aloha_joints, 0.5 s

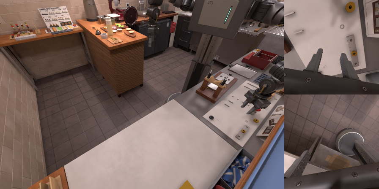R joints 120 51 -125 125 -71 9 -135, 431 -350 1187, 0 0 -100, -91 -42 0, 110. L joints 86 52 -120 89 -58 -1 81, 494 446 983, -1 0 -100, 72 69 -1, 42. Torso joints 940. Base. Camera 1270 210 1580, -56 -43 -71, -62 79 0
[1.509, 0.906, -2.088, 1.545, -1.009, -0.021, 1.409, 0.39, 2.097, 0.888, -2.174, 2.179, -1.240, 0.163, -2.353, 1.00, 0.940, 0.000, 0.000, 0.000]

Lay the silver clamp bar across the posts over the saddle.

[1.300, 0.663, -2.030, 0.823, -0.949, 0.241, 1.557, 0.39, 2.098, 0.889, -2.174, 2.181, -1.240, 0.163, -2.352, 1.00, 0.940, 0.000, 0.000, 0.000]
